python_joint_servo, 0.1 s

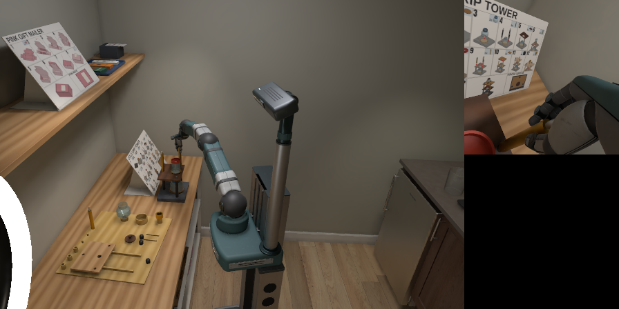R joints 79 58 47 38 -2, 225 -757 273, -2 -1 -100, 22 -97 1, 9, tips 15 34 124, 23 58 125, 6 59 125. Torso joints 706. Base. Camera 357 1150 1252, -21 -86 -47, -98 22 4
arm.servo_j([1.374, 1.015, 0.818, 0.657, -0.037])
arm.gripper.move(0.009)
arm.move_thumb(0.015, 0.034, 0.124)
arm.move_index(0.023, 0.058, 0.125)
arm.move_middle(0.006, 0.059, 0.125)
torso.move(0.706)
base.move(0.000, 0.000, 0.000)

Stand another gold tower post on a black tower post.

arm.servo_j([1.375, 1.016, 0.831, 0.643, -0.037])
arm.gripper.move(0.000)
arm.move_thumb(0.015, 0.050, 0.118)
arm.move_index(0.022, 0.051, 0.122)
arm.move_middle(0.006, 0.049, 0.121)
